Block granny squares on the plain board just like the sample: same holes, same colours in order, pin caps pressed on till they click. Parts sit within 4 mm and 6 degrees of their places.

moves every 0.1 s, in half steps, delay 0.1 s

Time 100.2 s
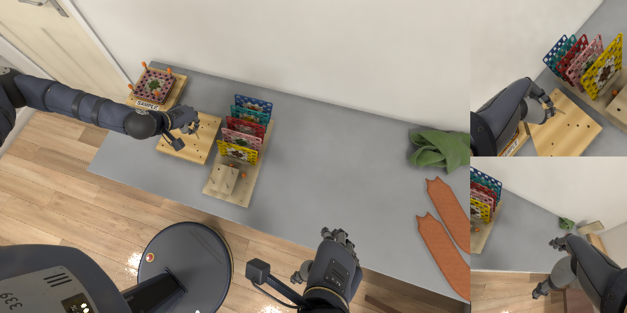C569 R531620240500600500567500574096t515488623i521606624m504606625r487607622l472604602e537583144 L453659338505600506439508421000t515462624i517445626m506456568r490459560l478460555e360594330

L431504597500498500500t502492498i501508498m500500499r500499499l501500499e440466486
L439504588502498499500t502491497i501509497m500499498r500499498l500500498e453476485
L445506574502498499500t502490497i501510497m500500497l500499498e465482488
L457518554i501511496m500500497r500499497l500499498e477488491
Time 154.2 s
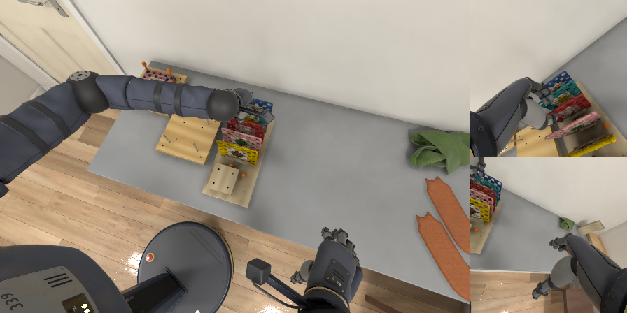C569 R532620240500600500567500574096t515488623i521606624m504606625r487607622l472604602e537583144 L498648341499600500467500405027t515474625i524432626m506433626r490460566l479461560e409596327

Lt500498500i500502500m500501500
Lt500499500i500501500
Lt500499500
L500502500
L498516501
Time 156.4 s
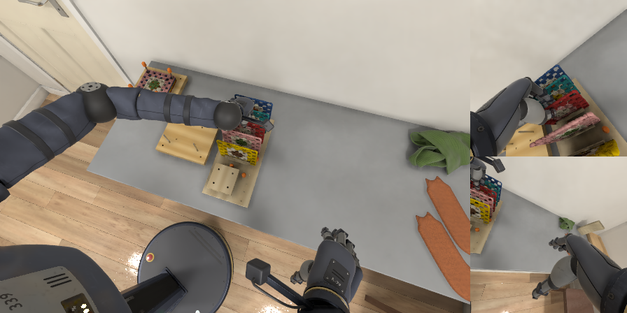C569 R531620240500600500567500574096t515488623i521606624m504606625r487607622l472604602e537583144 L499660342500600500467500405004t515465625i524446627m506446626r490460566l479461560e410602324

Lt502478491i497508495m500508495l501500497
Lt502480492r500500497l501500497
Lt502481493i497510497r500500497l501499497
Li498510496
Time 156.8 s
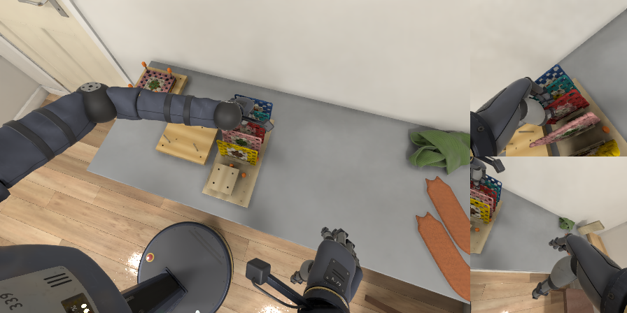C569 R532620240500600500567500574096t515488623i521606624m504606625r487607622l472604602e537583144 L499660342500600500467500405001t515462624i523446625m507446625r490460563l479461557e410602324

Lr500500497l500500498
L500498500r500500497l500500498
L499478498
L497450500e496474514
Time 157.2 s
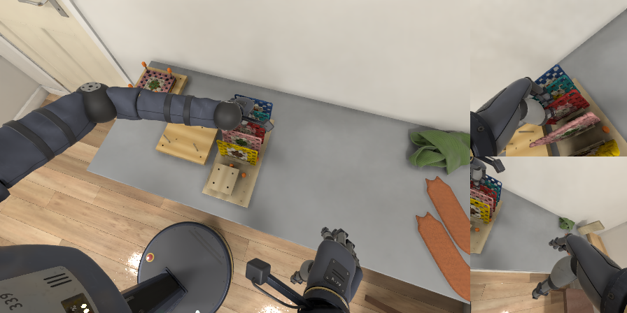C569 R531620240500600500567500574096t515488623i521606624m504606625r487607622l472604602e537583144 L499660342500600500467500405001t515462624i524446625m507446625r491460560l479460554e410602324

L494424502r499499498l500499498e494462518
L491408505e490458519
L475400508e478454524
L455396512498498501500
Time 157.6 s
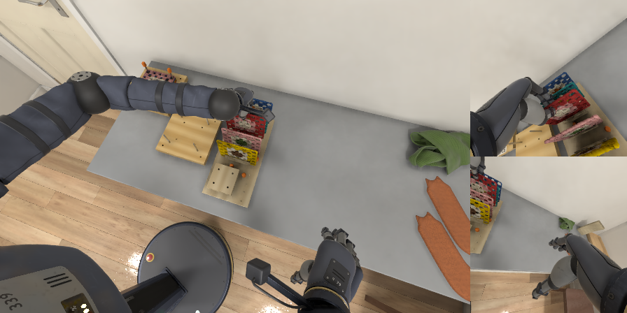C569 R532620240500600500567500574096t515488623i521606624m504606625r487607622l472604602e537583144 L498643342500600500467500406001t515462624i524446625m507446625r490459557l479459551e407593329

L439398518492492497500r500498499l500499499
L430408523481486490500
L423434530468476485500
L418464534459468480500
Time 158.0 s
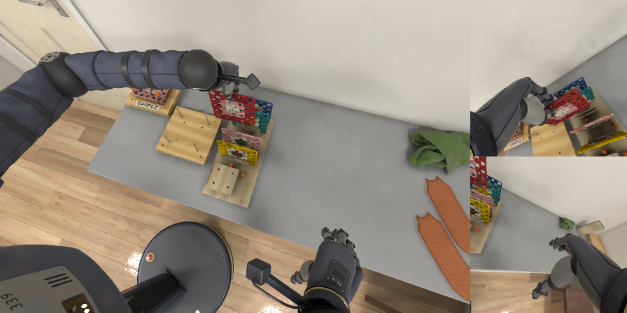C569 R532620240500600500567500574096t515488623i521606624m504606625r487607622l472604602e537583144 L485623346505599492474493404001t515462624i524446625m507446625r490458556l478458551e394587334

L420488533453464477500e410506506
L423500527451464477500e411508501
L423510522451462477500
L421522519453462477500
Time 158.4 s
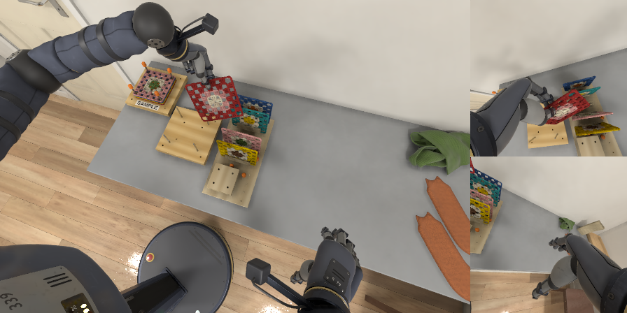C569 R531620240500600500567500574096t515488623i521606624m504606625r487607622l472604602e537583144 L471620351524591466494467406001t515462624i524446625m507446625r490458556l478458550e379588335

L421532516453464477500
L421538513453464477500
L421552510453464477500
L423566506453464477500
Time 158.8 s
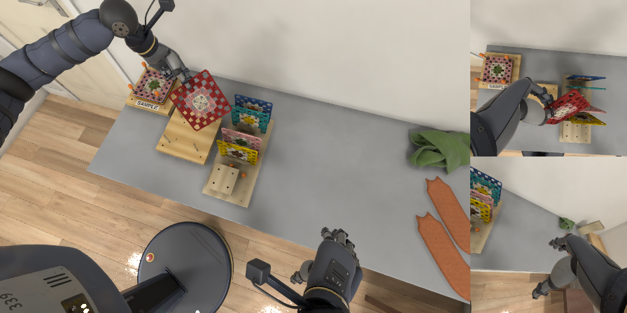C569 R531620240500600500567500574096t515488623i521606624m504606625r487607622l472604602e537583144 L455625354550569448509436424001t515462624i524446625m507446625r490458556l478458550e359592331

L425578502452462475500
L429584501452462475500
L435588498453464477500
L441590493453464477500e457508469
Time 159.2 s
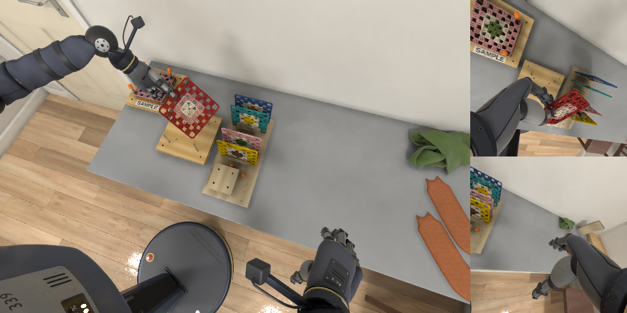C569 R531620240500600500567500574096t515488623i521606624m504606625r487607622l472604602e537583144 L439642355578534447512410459001t515462624i523446625m507446625r490458556l478458550e338595321

L448584489453464477500
L457574484456464477500
L470566484467472484500
L480558486480484489500
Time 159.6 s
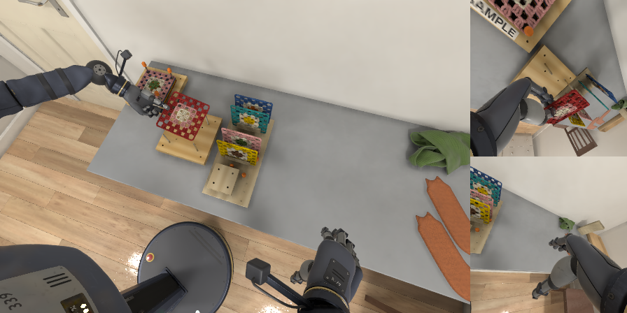C569 R531620240500600500567500574096t515488623i521606624m504606625r487607622l472604602e537583144 L430657354592508461504401490001t515462624i523446625m507446625r490458556l478458550e333598316

L491546492490492495500
L497534497
L502518499
Lt503481493i498509497m498508497
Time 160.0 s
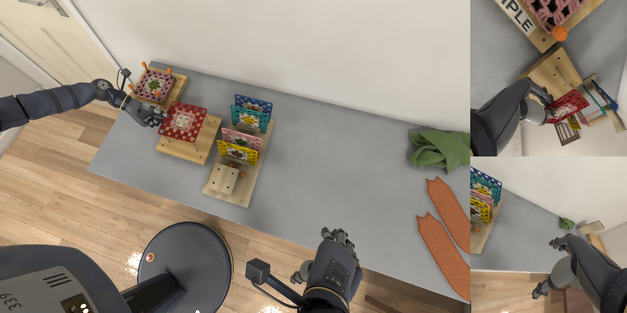C569 R531620240500600500567500574096t515488623i521606624m504606625r487607622l472604602e537583144 L427667352595500468500400500001t515463624i523446625m507446625r490458556l478458550e334604313

hold
hold
L502514499500502500500
L504530499500504500500
